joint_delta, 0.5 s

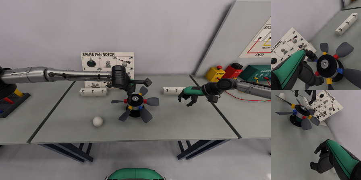R joints 110 78 -124 106 106 -37 -28, 468 -299 102, -1 0 -100, 70 71 -1, 20, tips 15 23 124, 16 71 126, 6 44 74, -10 40 66, -21 39 60. L joints 99 36 -102 115 53 -69 79, 477 24 160, 0 0 -100, -99 17 0, 68, tips 15 -5 124, 23 -88 126, 6 -89 125, -10 -40 65, -21 -39 59. Torso joints 296. Base. Head 0 39. Camera 117 0 537, 73 0 -68, 0 -100 0

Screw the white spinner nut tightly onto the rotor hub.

R501500500501498500503500t500500499i500500499m500500500r500500500l500500500 L501518499515500501496506t500503500i500497500m500497500r500500501l500500500 B500500500
